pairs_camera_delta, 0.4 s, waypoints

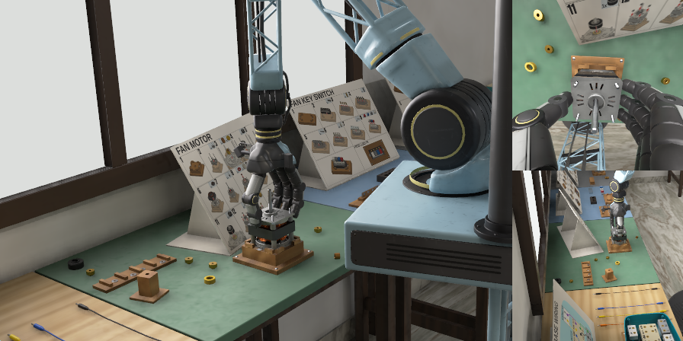R 37 98 1788, 4 96 29, 66 -24 71, 79, tips 0 -55 176, 30 47 178, 0 47 179, -30 47 178. Base. Camera 1524, -6 -96 -29

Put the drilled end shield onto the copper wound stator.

position x=-2 y=-28 z=-9 grip=+25 thumb thumb_x=+0 thumb_y=-13 thumb_z=+0 index index_x=+0 index_y=+14 index_z=+0 middle middle_x=+0 middle_y=+14 middle_z=+0 ring ring_x=+0 ring_y=+16 ring_z=+0 | base forward=+0 left=+0 turn_left=+0.0
